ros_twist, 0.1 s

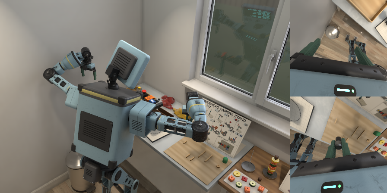R 355 -442 257, 0 -1 -100, 35 -94 1, 19. L 333 420 405, 0 1 -100, 1 -100 -1, 110. Base. Camera -996 -820 1370, 73 40 -55, 48 -88 0

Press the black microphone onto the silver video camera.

right_twist: {linear: {x: 0.063, y: 0.200, z: 0.086}, angular: {x: -0.01, y: 0.01, z: -0.57}}
right_gripper: {position: 0.000}
left_twist: {linear: {x: 0.000, y: 0.000, z: 0.000}, angular: {x: 0.00, y: 0.00, z: 0.00}}
left_gripper: {position: 0.110}
cmd_vel: {linear: {x: 0.000, y: 0.000}, angular: {z: 0.00}}
